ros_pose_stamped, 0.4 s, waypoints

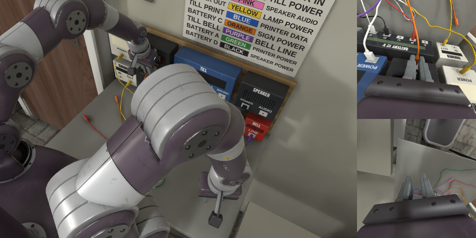R 269 -284 208, 11 6 -99, -43 90 1, 24. L 618 140 198, 35 0 -94, 0 100 0, 11. Base. Camera -50 -307 896, 57 26 -78, 48 -88 6
right_pose: {position: {x: 0.2695, y: -0.2844, z: 0.2078}, orientation: {x: -0.219, y: 0.974, z: 0.019, w: 0.061}}
right_gripper: {position: 0.0241}
left_pose: {position: {x: 0.6182, y: 0.1403, z: 0.1981}, orientation: {x: -0.001, y: 0.984, z: 0.001, w: 0.177}}
left_gripper: {position: 0.0109}
base: {forward: 0.0000, left: 0.0000, turn_left: 0.000}

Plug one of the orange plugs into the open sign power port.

right_pose: {position: {x: 0.2693, y: -0.2845, z: 0.2078}, orientation: {x: -0.219, y: 0.974, z: 0.020, w: 0.061}}
left_pose: {position: {x: 0.6284, y: 0.1397, z: 0.1977}, orientation: {x: -0.001, y: 0.984, z: 0.002, w: 0.177}}
left_gripper: {position: 0.0000}
base: {forward: -0.0001, left: 0.0000, turn_left: 0.000}
